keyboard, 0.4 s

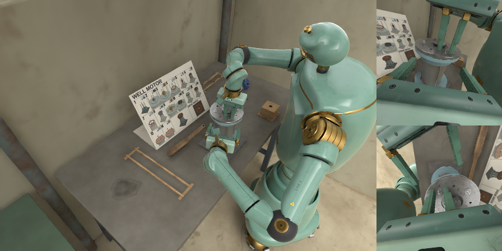R 167 716 780, 0 100 0, -89 0 45, 20. L 146 753 737, 27 14 95, 96 0 -27, 108. Base. Camera 952, -1 70 71, 100 1 0

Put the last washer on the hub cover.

R> d7 r25 w21
